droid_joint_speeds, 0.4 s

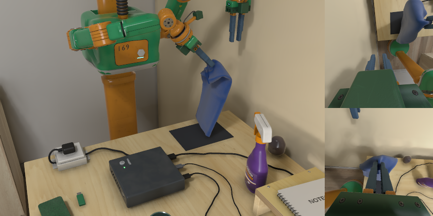R joints 107 -6 -84 67 -65 58 -16, 356 206 1013, 3 69 -73, 100 -3 1, 9. L joints 141 -8 96 82 41 98 104, 279 362 1056, 0 0 -100, 0 -100 0, 20. Torso joints 714. Camera 1252 -361 1420, -80 35 -49, 41 91 -2

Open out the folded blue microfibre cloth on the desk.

[-0.15, -0.33, 0.24, -0.51, 0.06, -0.26, -0.36, 0.91, 0.01, -0.01, 0.00, 0.00, 0.00, 0.00, 0.00, 0.75, 0.000]
